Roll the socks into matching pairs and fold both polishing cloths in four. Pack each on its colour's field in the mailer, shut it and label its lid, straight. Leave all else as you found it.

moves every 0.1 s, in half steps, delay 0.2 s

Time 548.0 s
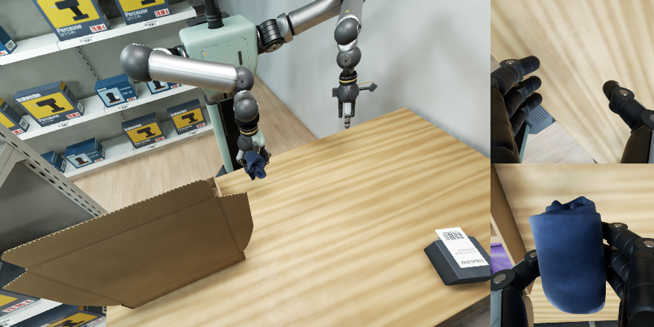C548 R490655384501600495593500536035t500473645i523527647m500526646r477526647e419561401 L585650429513597479473483405068t500544645i523458647m500458647r477458647e596565513

hold
B500498500
B500496500
B500495500
B500494500
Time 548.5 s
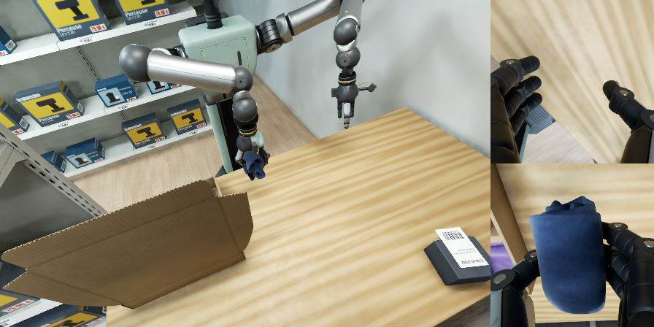C548 R489655384501600495593501536035t500473645i523527647m500526646r477526647e418561401 L585650429512597479473483405068t500544645i523458647m500458647r477458647e596565513

B500493500
B500492500
B500491500
B500490500
B500490500
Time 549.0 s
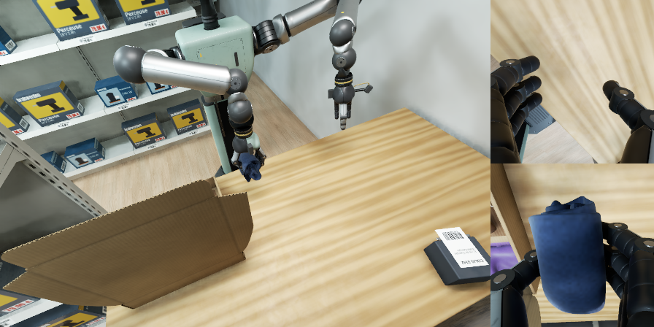C548 R485655382501600495593500536035t500473645i523527647m500526646r477526647e414561399 L581650427512597479473483405068t500544645i523458647m500458647r477458647e592565511

B500490500
B500489500
B500490500
B500491500
B500491500
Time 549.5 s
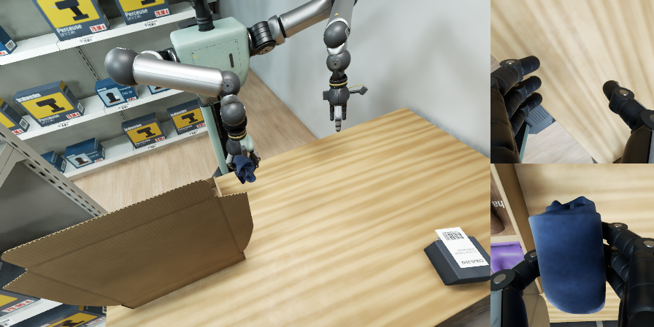C548 R480655380501600495593500536035t500473645i523527647m500526646r477526647e409561397 L575650425513597479473483405068t500544645i523458647m500458647r477458647e586565509

B500492500
B500493500
B500494500
B500496500
B500498500
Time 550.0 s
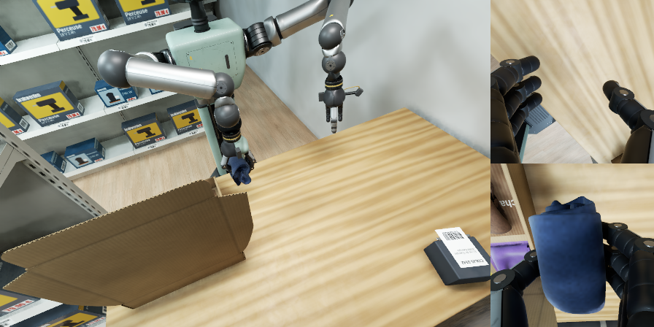C548 R476655378501600495593500536035t500473645i523527647m500526646r477526647e405561396 L572650424513597479473483405068t500544645i523458647m500458647r477458647e583565508

hold
B500499500
B500498500
B500497500
B500495500
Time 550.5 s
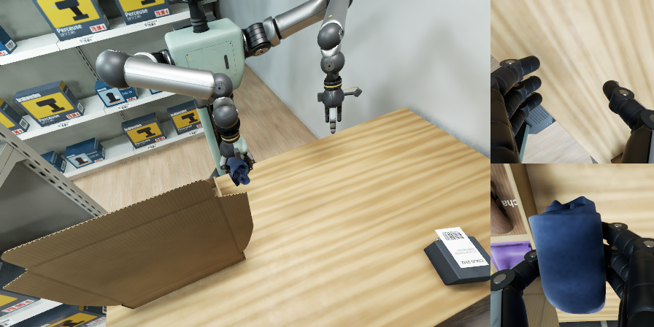C548 R475655378501600495593501536035t500473645i523527647m500526646r477526647e404561395 L571650423512597479473483405068t500544645i523458647m500458647r477458647e582565507

B500494499
B500493500
B500492500
B500491500
B500490500
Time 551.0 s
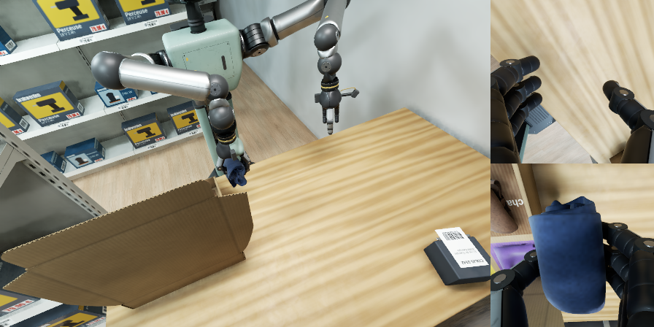C548 R472655377501600495593500536035t500473645i523527647m500526646r477526647e401561394 L568650422513597479473483405068t500544645i523458647m500458647r477458647e579565506

B500490500
B500490500
B500490500
B500490500
B500490500
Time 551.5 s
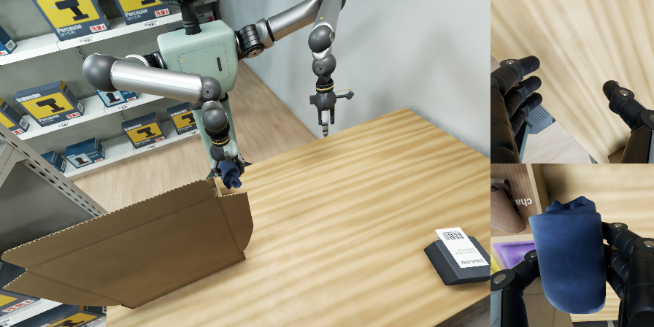C548 R467655375501600495593500536035t500473645i523527647m500526646r477526647e396561392 L562650420513597479473483405068t500544645i523458647m500458647r477458647e573565504

B500491500
B500492500
B500493499
B500494500
B500496500
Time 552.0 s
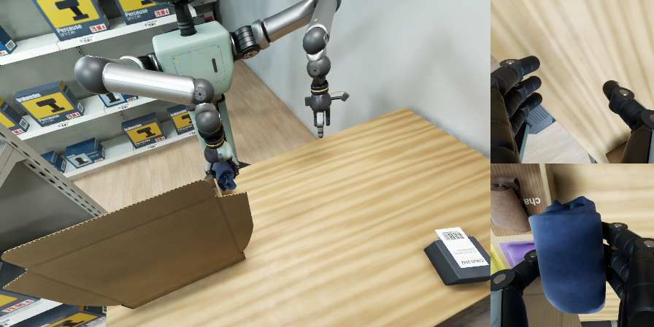C548 R462655373501600495593500536035t500473645i523527647m500526646r477526647e391561390 L558650418512597479473483405068t500544645i523458647m500458647r477458647e569565502

B500497500
hold
hold
B500498500
B500497500
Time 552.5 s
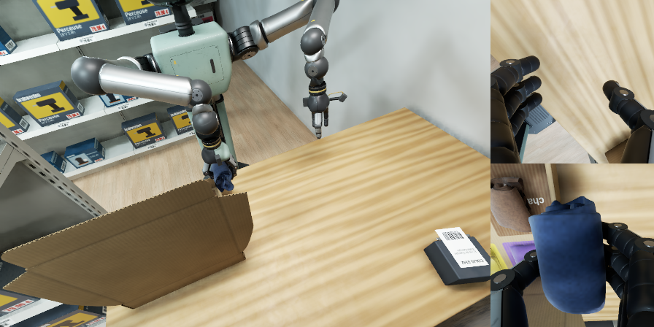C548 R461655373501600495593500536035t500473645i523527647m500526646r477526647e390561390 L556650418512597479473483405068t500544645i523458647m500458647r477458647e568565502

B500495500
B500494500
B500493500
B500492500
B500491500
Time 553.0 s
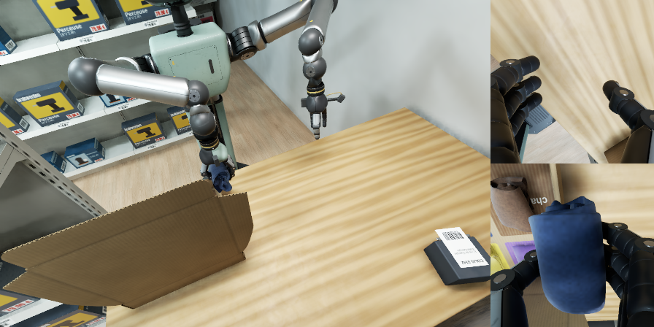C548 R459655372501600495593500536035t500473645i523527647m500526646r477526647e388561389 L554650417512597479473483405068t500544645i523458647m500458647r477458647e566565501

B500491500
B500490500
B500490500
B500490500
B500490500
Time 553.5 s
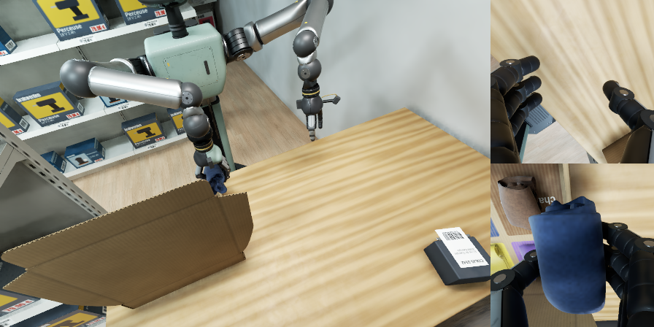C548 R454655370501600495593500536035t500473645i523527647m500526646r477526647e382561387 L549650415512597479473483405068t500544645i523458647m500458647r477458647e560565499

B500490500
B500491500
B500492500
B500493500
B500494500
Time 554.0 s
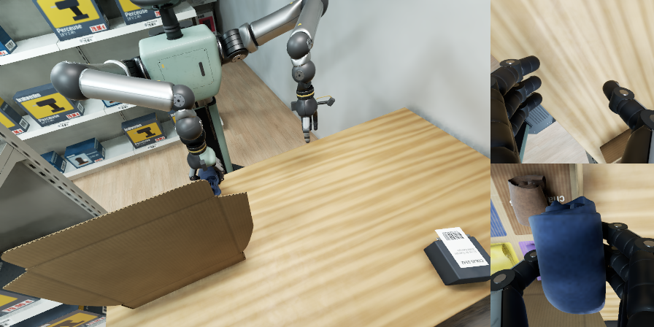C548 R449655368501600495593500536035t500473645i523527647m500526646r477526647e378561385 L544650413513597479473483405068t500544645i523458647m500458647r477458647e556565497

B500495500
B500496500
hold
hold
B500499500
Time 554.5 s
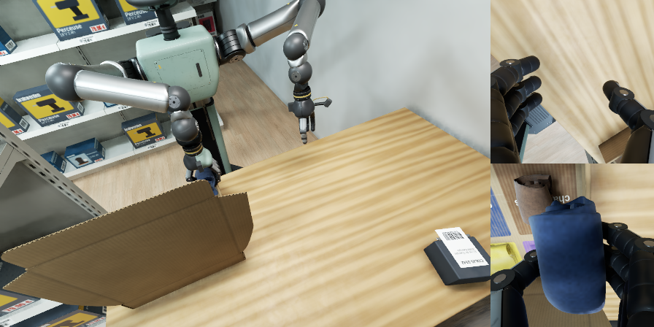C548 R446655367501600495593500536035t500473645i523527647m500526646r477526647e376561384 L542650412513597479473483405068t500544645i523458647m500458647r477458647e553565496

B500497500
B500496500
B500495500
B500493499
B500492500
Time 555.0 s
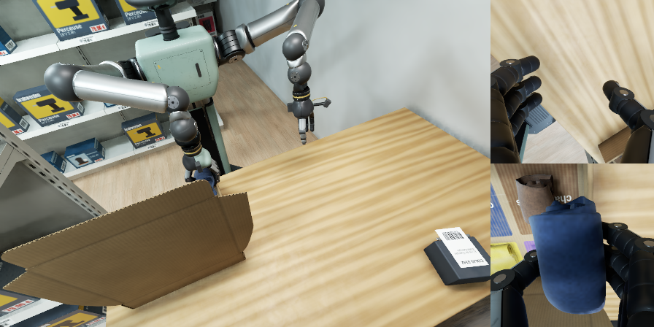C548 R445655367501600495593500536035t500473645i523527647m500526646r477526647e375561384 L541650412512597479473483405068t500544645i523458647m500458647r477458647e552565496

B500491500
B500490500
B500490500
B500490500
B500490500
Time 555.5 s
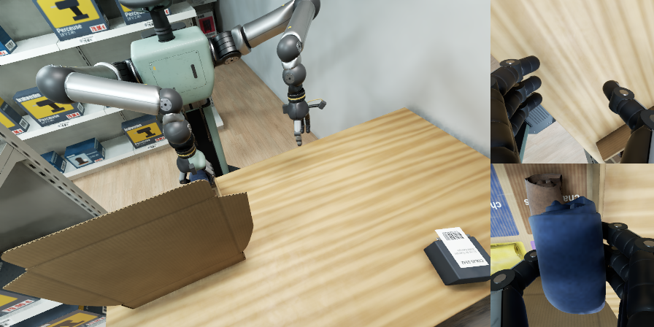C548 R440655365501600495593500536035t500473645i523527647m500526646r477526647e369561382 L536650410512597479473483405068t500544645i523458647m500458647r477458647e547565494

B500490500
B500490500
B500491500
B500492500
B500493499
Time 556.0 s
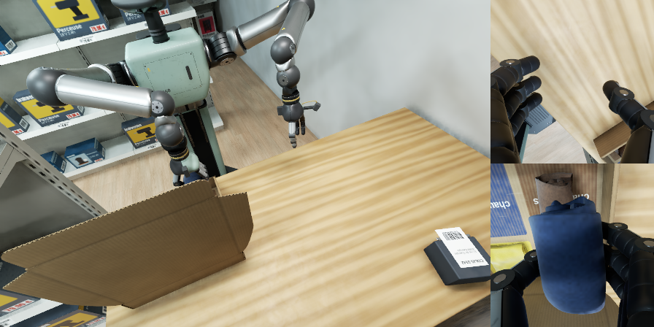C548 R435655363501600495593500536035t500473645i523527647m500526646r477526647e364561380 L531650408512597479473483405068t500544645i523458647m500458647r477458647e542565492

B500494500
B500495500
B500496500
hold
hold
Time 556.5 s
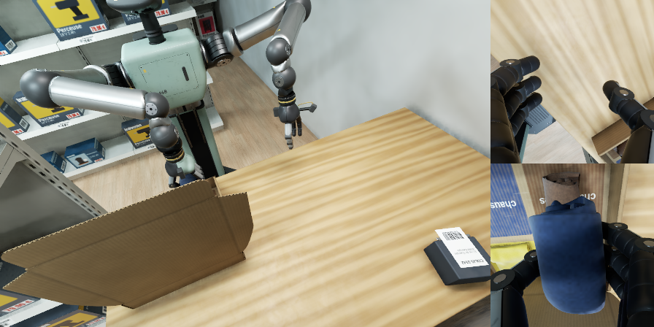C548 R432655362501600495593500536035t500473645i523527647m500526646r477526647e361561379 L528650406512597479472483405068t500544645i523458647m500458647r477458647e539565490

B500499500
B500497500
B500496500
B500495500
B500493500
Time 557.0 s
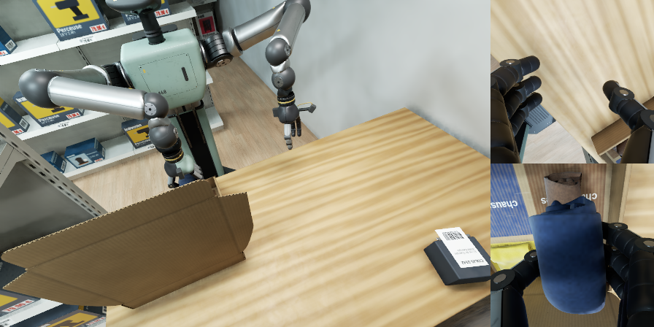C548 R431655361501600495593501536035t500473645i523527647m500526646r477526647e360561379 L527650406512597479472483405068t500544645i523458647m500458647r477458647e538565490

B500492500
B500491500
B500490500
B500490500
B500490500
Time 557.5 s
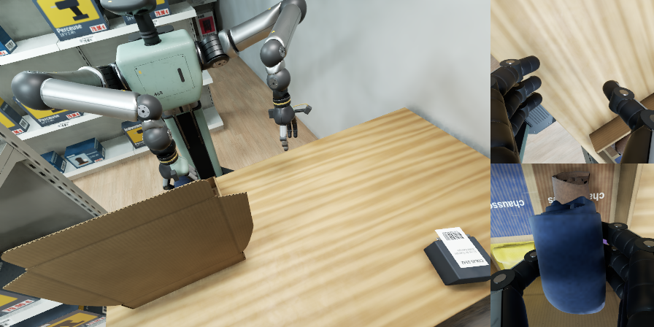C548 R427655360501600495593500536035t500473645i523527647m500526646r477526647e356561377 L523650405512597479472483405068t500544645i523458647m500458647r477458647e534565488

B500490500
B500490500
B500490500
B500491500
B500492500
